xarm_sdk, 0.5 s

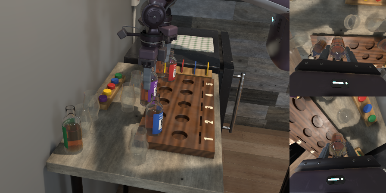R 481 -133 1008, 0 0 -100, 82 -58 0, 51. L 482 76 1005, 0 0 -100, -6 -100 0, 50. Base. Camera 351 894 1414, 15 -86 -49, -98 -19 4
right.set_servo_cartesian([480.9, -132.6, 1008.3, -179.9, 0.0, 54.9])
right.set_gripper_position(391)
left.set_servo_cartesian([481.8, 75.7, 1005.4, -179.9, 0.1, -3.2])
left.set_gripper_position(390)
base.move(0.0, 0.0, 0.0)

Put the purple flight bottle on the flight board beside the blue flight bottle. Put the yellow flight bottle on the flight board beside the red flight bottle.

right.set_servo_cartesian([460.9, -120.5, 1008.0, -180.0, 0.0, 34.0])
right.set_gripper_position(313)
left.set_servo_cartesian([457.7, 72.6, 1002.7, -179.9, 0.0, -3.8])
left.set_gripper_position(313)
